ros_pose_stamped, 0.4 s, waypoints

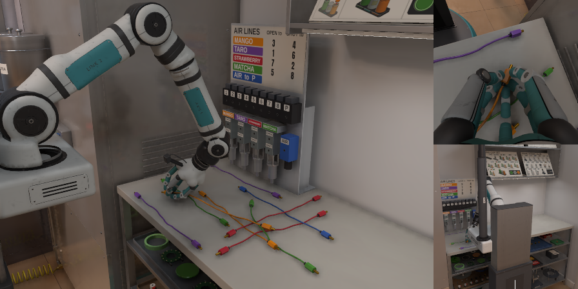R 484 115 31, -35 55 -76, 93 31 -20, 12, tips 0 -16 148, 22 -6 151, 5 8 148, -10 13 147, -13 -3 148. Base. Camera -84 -932 594, 55 77 -32, 81 -58 0
pose: {position: {x: 0.4836, y: 0.1148, z: 0.0315}, orientation: {x: -0.574, y: -0.740, z: -0.118, w: 0.329}}
gripper: {position: 0.0122}
thumb: {thumb_x: 0.0000, thumb_y: -0.0162, thumb_z: 0.1479}
index: {index_x: 0.0217, index_y: -0.0057, index_z: 0.1510}
middle: {middle_x: 0.0049, middle_y: 0.0082, middle_z: 0.1482}
ring: {ring_x: -0.0098, ring_y: 0.0132, ring_z: 0.1469}
little: {little_x: -0.0127, little_y: -0.0034, little_z: 0.1478}
base: {forward: 0.0000, left: 0.0000, turn_left: 0.000}

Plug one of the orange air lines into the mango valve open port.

pose: {position: {x: 0.4837, y: 0.1149, z: 0.0317}, orientation: {x: -0.574, y: -0.740, z: -0.118, w: 0.329}}
gripper: {position: 0.0000}
thumb: {thumb_x: 0.0000, thumb_y: -0.0076, thumb_z: 0.1455}
index: {index_x: 0.0076, index_y: -0.0030, index_z: 0.1458}
middle: {middle_x: 0.0039, middle_y: 0.0041, middle_z: 0.1446}
ring: {ring_x: -0.0067, ring_y: 0.0091, ring_z: 0.1458}
little: {little_x: -0.0053, little_y: -0.0028, little_z: 0.1439}
base: {forward: -0.0001, left: -0.0002, turn_left: 0.000}
